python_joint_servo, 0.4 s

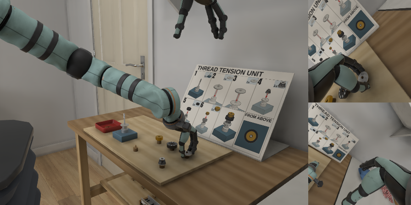R joints 120 32 -99 90 -119 78 -114, 510 37 382, 0 0 -100, 100 0 0, 81, tips 13 -10 103, 18 89 104, 3 89 105. L joints 52 31 -67 69 45 -79 111, 572 187 31, 0 0 -100, -89 -46 0, 27, tips 12 -19 105, 21 -57 106, 6 -59 105. Torso joints 341. Base. Camera 234 -437 367, 33 91 -24, 94 -35 -1
right.servo_j([2.095, 0.557, -1.720, 1.578, -2.081, 1.360, -1.998])
right.gripper.move(0.081)
right.move_thumb(0.013, -0.010, 0.103)
right.move_index(0.018, 0.089, 0.104)
right.move_middle(0.003, 0.089, 0.105)
left.servo_j([0.915, 0.541, -1.171, 1.206, 0.787, -1.385, 1.936])
left.gripper.move(0.027)
left.move_thumb(0.012, -0.019, 0.105)
left.move_index(0.021, -0.057, 0.106)
left.move_middle(0.006, -0.059, 0.105)
torso.move(0.341)
base.move(0.000, 0.000, 0.000)

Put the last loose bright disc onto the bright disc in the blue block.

left.servo_j([0.915, 0.545, -1.168, 1.214, 0.791, -1.394, 1.937])
left.gripper.move(0.011)
left.move_thumb(0.014, -0.031, 0.102)
left.move_index(0.019, -0.051, 0.104)
left.move_middle(0.006, -0.056, 0.104)
